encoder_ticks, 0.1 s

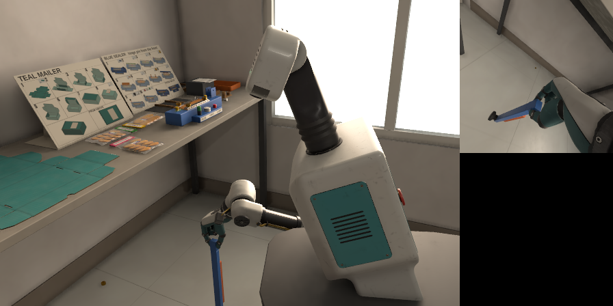R joints 3 22 133 2 -81 33, 432 -316 544, -1 0 -100, 94 -33 -1, 5, tips 15 34 123, 16 62 125, 7 45 63, -10 43 56, -22 42 51. Torso joints 78. Base. Camera 146 661 1277, 20 -90 -38, -98 -20 -5
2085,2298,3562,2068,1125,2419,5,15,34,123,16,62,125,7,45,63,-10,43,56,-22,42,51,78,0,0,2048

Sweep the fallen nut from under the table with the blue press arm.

2087,2331,3599,2082,1113,2451,0,19,64,109,21,31,111,6,44,63,-10,43,56,-21,41,52,61,0,0,2048
